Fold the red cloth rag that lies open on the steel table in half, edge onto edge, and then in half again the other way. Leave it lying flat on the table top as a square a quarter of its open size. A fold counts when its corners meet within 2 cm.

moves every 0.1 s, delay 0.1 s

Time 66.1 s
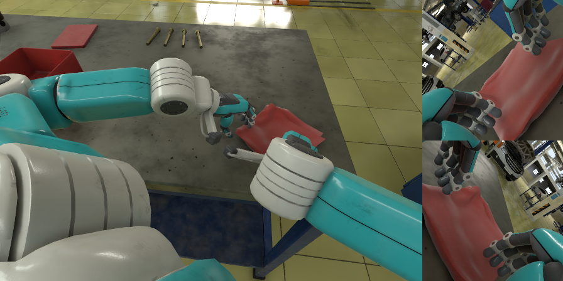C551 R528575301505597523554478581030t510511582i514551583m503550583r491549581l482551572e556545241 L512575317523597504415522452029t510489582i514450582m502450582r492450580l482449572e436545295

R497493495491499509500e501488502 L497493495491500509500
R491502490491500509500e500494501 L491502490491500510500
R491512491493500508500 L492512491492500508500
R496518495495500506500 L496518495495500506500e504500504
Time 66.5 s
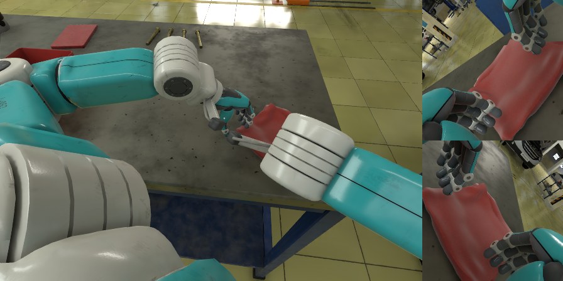C551 R526574299493599512556494583029t510512582i514550582m502550583r491551580l482551572e557541241 L510574315511599492413505450029t510489582i514450582m502450583r492449580l482448572e438543298

R500517498497500504500 L499516499497500503500
R501511499 L500510499
R500505499500500500500 L500505498
hold
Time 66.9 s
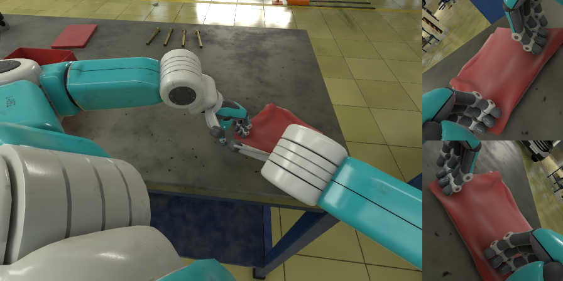C551 R525579298488599508556500583028t510512582i514550582m503550582r492550580l482551572e556544241 L509579315507599488413500450029t510489582i514450582m502450582r492449580l482448572e439543299

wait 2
Lm500499502
R500500498 L500500499
R500493498 L500494499
R502484498m500501501 L499487500
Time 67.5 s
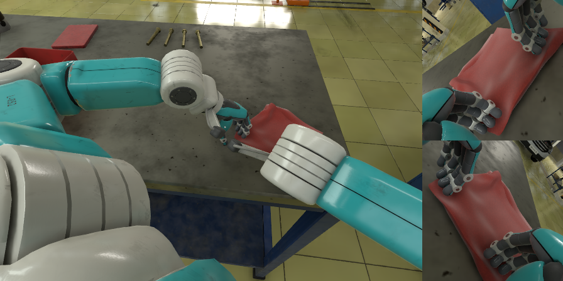C551 R526579299489599508556500583029t510512582i514550582m503550582r492551580l482551572e556544241 L510579315507599488413500450028t510489582i514450582m503451582r492449580l482448572e439542299

R507472495 L499476501
R512464491e511474494 L498469504
R520463486m500499500e516472488 L497465509m500500499
R527466484 L496466514
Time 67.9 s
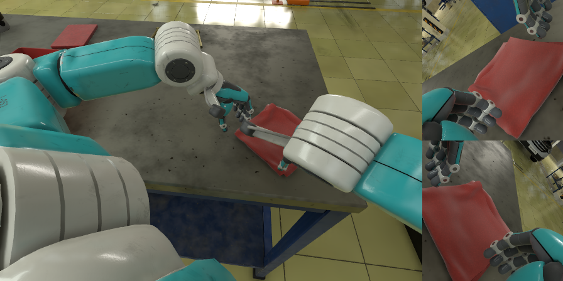C551 R529567296488599508556500583029t510512582i514550582m503551583r492551580l482552572e559538240 L509569317507599488413500450029t510489582i514450582m502449584r492449580l482448572e439542299

R532471482 L495469519
R534476480 L494472523
R534482480 L493478524
R531486481 L494483523
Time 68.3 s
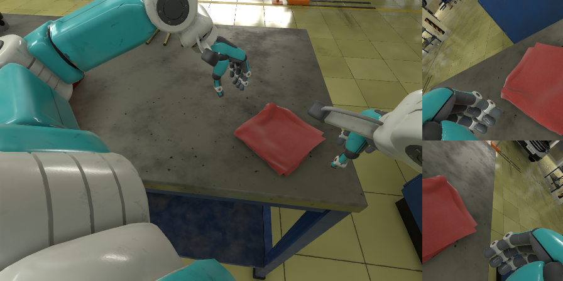C551 R542556289488599508556500583028t510512582i514550582m503550583r492551580l482552572e568530230 L507556326507599488413500450029t510489582i514450582m503449583r492449580l482448572e441539301

R526489484 L495487520
R521492487 L495491516
R512496492 L496495509
hold
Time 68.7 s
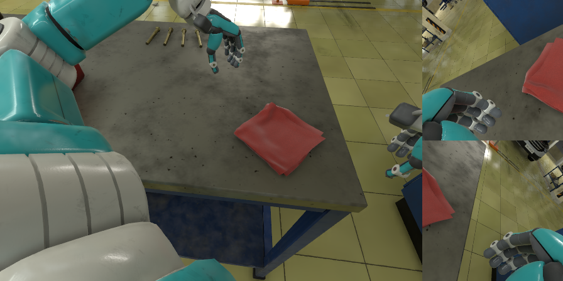C551 R553552284488599508556500583028t510512582i514550582m503550583r492551580l482552572e573528220 L505552334507599488413500450029t510489582i514450582m503449583r492449580l482448572e444535303

hold
hold
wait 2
L501500498
hold
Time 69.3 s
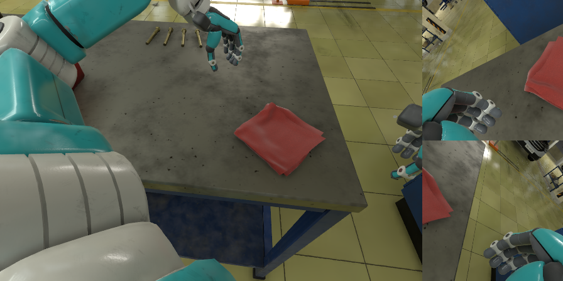C551 R553552284488599508556500583028t510512582i514550582m503550583r492551580l482552572e573528220 L505552335507599488413500450029t510489582i514450582m503449583r492449580l482448572e444535304

hold
hold
R499503506499497498500t500488500i500512500m500512500r500512500l500510499 L504502496501503501500t500512500i500488500m500488500r500488500l500490499
R498506514498494497500t500481499i500518500m500519500r500518500l500516496 L510506494502507503500t500519499i500482500m500481500r500482500l500484496
R497511523497491495500t500483499m500517500r500516500 L517510492503511504500r500484500
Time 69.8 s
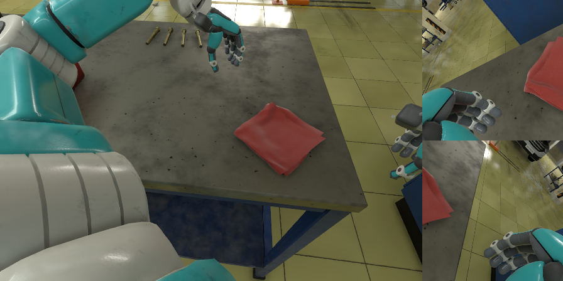C551 R553552285489599507555500584034t510509582i514553583m503553583r491554581l482555572e573528221 L505552334506599488413500451035t510491582i514447583m502447583r492446581l481446572e444534304

R496515529496488493500i500507499m500509499 L521514489503513504500r500491499
R495517532495487492500i500502499l500503499 L521517488503514505500i500497500
R495518532495486492500 L521519488504515505500
R495520530496486493500i500501500 L519520489504515505500
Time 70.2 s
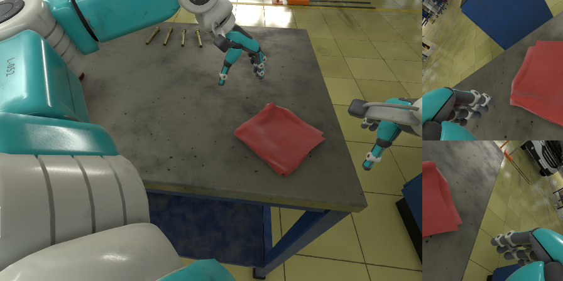C551 R552558296497600500541501591063t510492581i514568582m503569583r491570581l482568568e567530230 L513558331498600492406496467063t510507581i514431582m502431583r492430580l482433568e449530307

R495522528496487493500 L517522490503515505500
R496524524497490494500 L514523491503512504500
R497525519498493496500 L510523493502508502500
R497524511499496498500 L505520495
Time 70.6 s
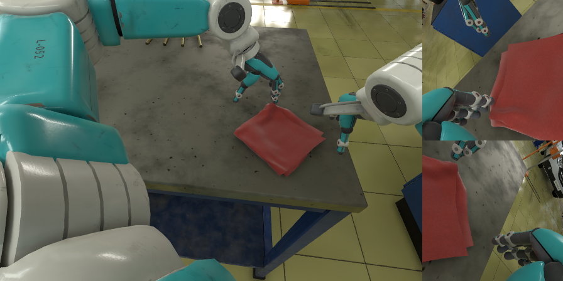C551 R550567309508600494524504597063t510492581i514570582m503570582r491570581l482568568e558533241 L520568328490599498401490486063t510508581i514432583m502431583r492430580l482432568e456525309

R498520505 L502517497
R499516501 L501512497e507497502
R500511499 L500509498e507497502
R500508498 L499507498e505496501
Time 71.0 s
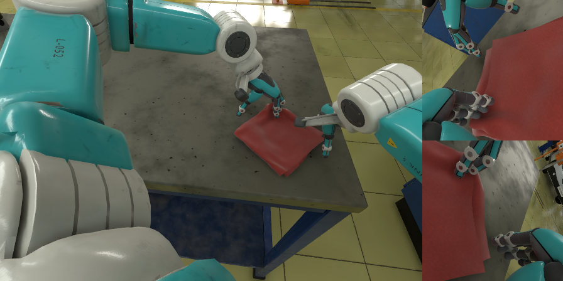C551 R550577313510599493521505598063t510492581i514569582m503570582r491570581l482568568e553538244 L522575327489599499401489490063t510508581i514432582m502431583r492430580l482432568e459525310

R500507497 L499506498
hold
R499501497 L499501498
hold
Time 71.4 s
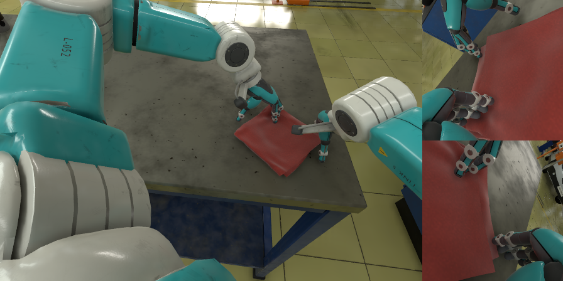C551 R550580313510599493521504598063t510492581i514570582m503570582r491570581l482568568e553539244 L522578327490599499401490489063t510508581i514432582m502431583r492430580l482432568e460525311

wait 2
R500501498
hold
R499502498 L498499500
Rm500500501 L497500501m501500501
Ri501498501 L496500502
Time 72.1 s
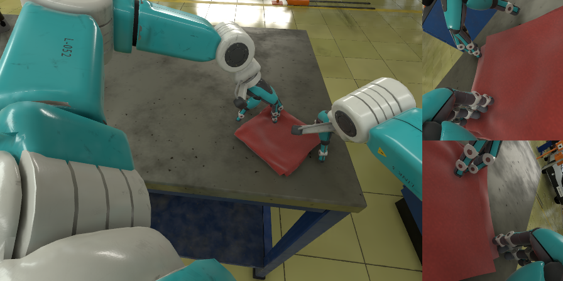C551 R550580313510599494521504598063t510492581i513570582m502570582r491570581l482568568e553540245 L522578328490599499401490489063t510508581i514431582m503430582r492430580l482432568e460525311

Rm501500501 L495500502
L495500502
L495500502m499502500
R500502497 L496500502
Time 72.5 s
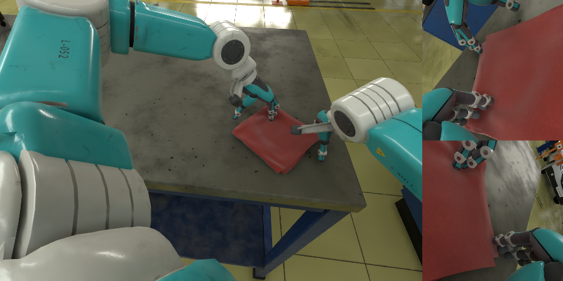C551 R550580313510599494521503598063t510492581i514570582m502569583r491570581l482568568e553540245 L520578329490599499401490490063t510508581i514431582m504428583r492430580l482432568e459526311

Rm501501500 L497500501m498503500
L498499500m498503501
hold
Ri501498501 Lm499503501
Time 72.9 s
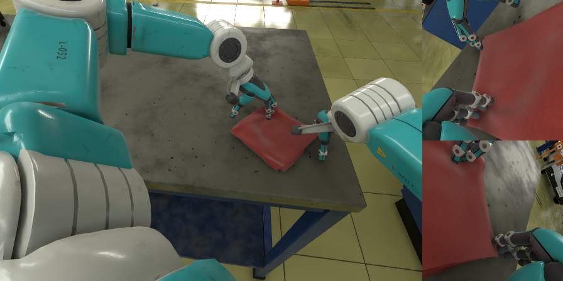C551 R550580313510599494521503598063t510492581i514570582m503569583r491570581l482568568e553540245 L519578330490599499401490489063t510508581i514431582m503429582r492430580l482432568e458526311

hold
Lm499503500
R499499497m501501501 L499500498
R500494497
R501485496 L499497498
R502475493m499500500 L499491498m500502501
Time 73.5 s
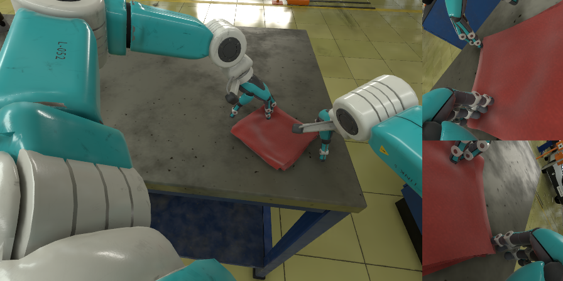C551 R550578313510599494521504598063t510492581i515568583m504571583r491570581l482568568e553539244 L519578330490599499401490489063t510508581i514431582m502431582r492430580l482432568e458526310

R504469487500501501500i499501499 L498482498
R506466481502503503500m499499499 L496471498m501499500
R508467475503505505500 L492463499501497499500m501498499
R510470470503506506500 L487459501501492496500
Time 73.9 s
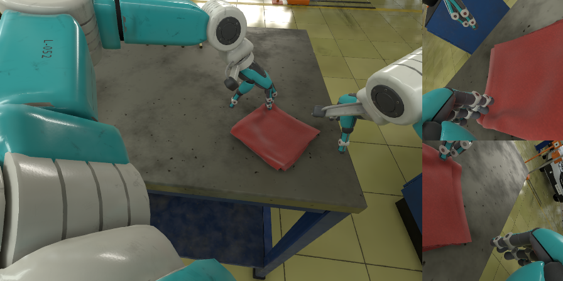C551 R552566308507600495523503597063t510492581i514567583m503570583r491570581l482568568e558533240 L518570330490599499401490489063t510508581i514431582m502432583r492430580l482432568e456525309

R511475468503506506500 L482462505501489495500m500499500
R512482469503506506500 L478469510501489495500
R512489472502505505500 L478478514501491496500
R510494476502504504500 L481487515501493497500
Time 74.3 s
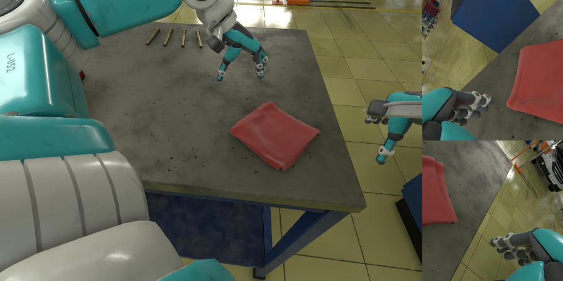C551 R557557296498600499531501595063t510492581i514567583m502569583r491570581l482568568e568529229 L511556334497600499403497475063t510508581i514431582m503430583r492430580l482432568e449529307

R507497483501503503500 L486494511501495498500
R503499491 L493498505
hold
hold
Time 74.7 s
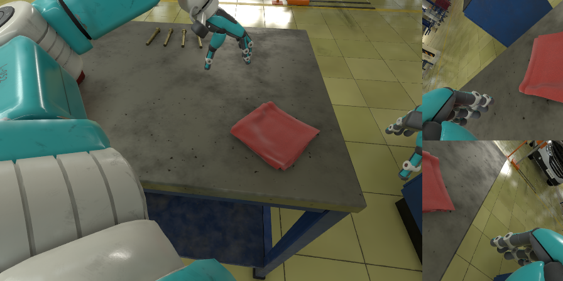C551 R559556291495600500534501594063t510492581i514567583m502569583r491570581l482568568e572529223 L506553338499600500405499469063t510508581i514431582m503430583r492430580l482432568e446532305

hold
R500499498
hold
hold
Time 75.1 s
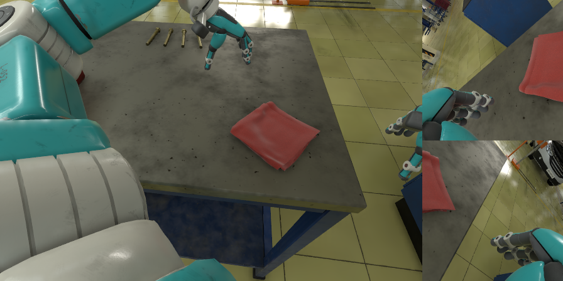C551 R559556291495600500534502594063t510492581i514568583m502569583r491570581l482568568e572529223 L506553338499600500405499469063t510508581i514431582m503430583r492430580l482432568e446532305

hold
hold
hold
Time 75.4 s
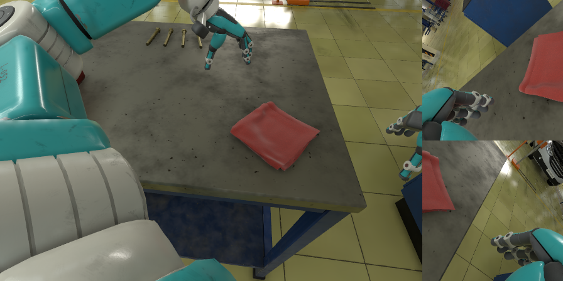C551 R559556291495600500534502594063t510492581i514568583m502569583r491570581l482568568e572529223 L506554338499600500405499469063t510508581i514431582m503430583r492430580l482432568e446532305

hold
hold
hold
hold
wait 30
done
